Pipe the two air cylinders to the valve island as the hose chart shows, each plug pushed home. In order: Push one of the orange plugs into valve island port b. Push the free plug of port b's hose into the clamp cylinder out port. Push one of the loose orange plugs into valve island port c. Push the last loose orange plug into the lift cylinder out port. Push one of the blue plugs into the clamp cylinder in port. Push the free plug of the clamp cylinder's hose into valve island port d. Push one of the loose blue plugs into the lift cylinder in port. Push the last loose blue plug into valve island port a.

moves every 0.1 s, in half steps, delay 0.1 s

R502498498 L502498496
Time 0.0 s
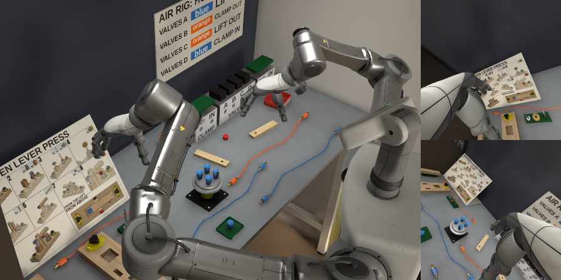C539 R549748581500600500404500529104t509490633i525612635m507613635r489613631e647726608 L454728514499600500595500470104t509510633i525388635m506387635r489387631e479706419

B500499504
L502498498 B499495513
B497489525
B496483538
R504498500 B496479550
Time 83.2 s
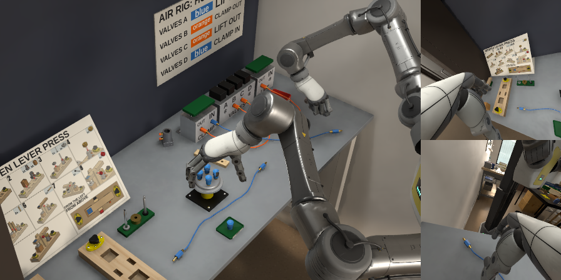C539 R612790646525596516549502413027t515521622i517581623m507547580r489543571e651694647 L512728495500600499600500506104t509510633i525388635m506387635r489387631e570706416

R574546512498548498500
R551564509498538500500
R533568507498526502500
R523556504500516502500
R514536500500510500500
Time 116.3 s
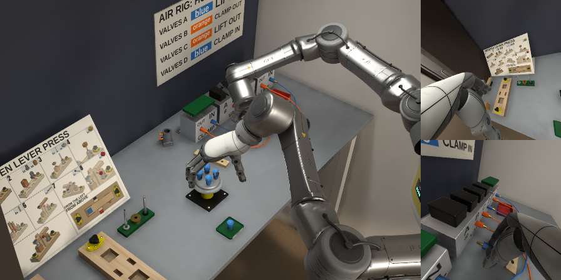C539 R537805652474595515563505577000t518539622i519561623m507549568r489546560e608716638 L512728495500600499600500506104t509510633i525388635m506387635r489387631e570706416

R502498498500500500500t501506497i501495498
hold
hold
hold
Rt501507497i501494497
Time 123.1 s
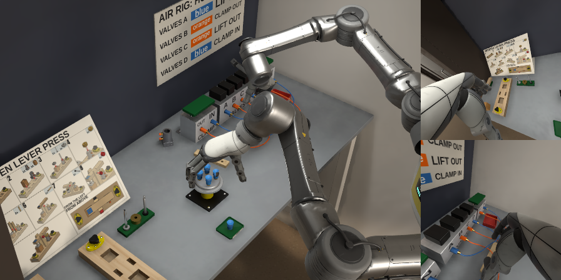C539 R546776644474595515564505577027t515521622i517580623m507547580r489543571e620703642 L512728495500600499600500506104t509510633i525388635m506387635r489387631e570706416

hold
hold
hold
hold
hold
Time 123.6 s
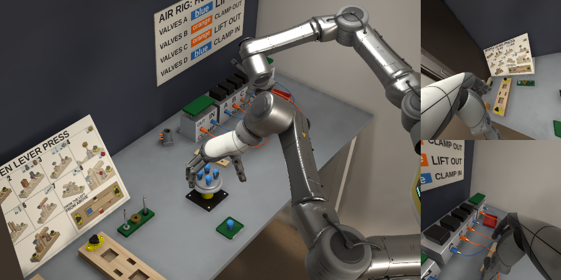C539 R546776644474595515564505577027t515521622i517580623m507547580r489543571e620703642 L512728495500600499600500506104t509510633i525388635m506387635r489387631e570706416

done
